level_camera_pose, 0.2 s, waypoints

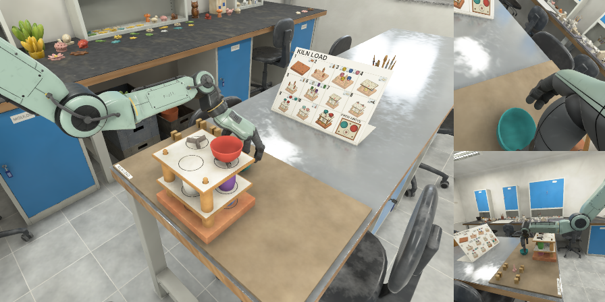R 45 564 749, 0 100 0, 94 0 -34, 88, tips 19 2 149, 31 110 150, 8 110 150, -14 49 80. Base. Camera 645, 0 60 80, 100 0 0
R511641437500600500594500466088t500500500i500500500m500500500r500500500 B500500500

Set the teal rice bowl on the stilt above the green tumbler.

R511642437500600500594500466088i500499500r500500499
